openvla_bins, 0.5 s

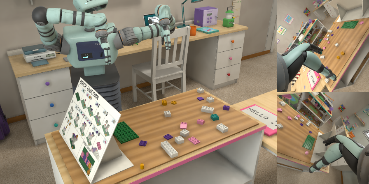R -159 -167 1416, 4 89 45, 22 43 -88, 81, tips 13 -10 103, 18 89 104, 3 89 105. L 155 -269 1595, 4 89 45, -22 -43 88, 81, tips 13 10 103, 18 -89 104, 3 -90 105. Base. Camera 797, -4 -89 -45

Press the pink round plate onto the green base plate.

128 125 130 128 128 128 255 128 128 128 128 128 128 128 128 128 128 126 131 128 128 128 255 128 128 128 128 128 128 128 128 128 153 120 125
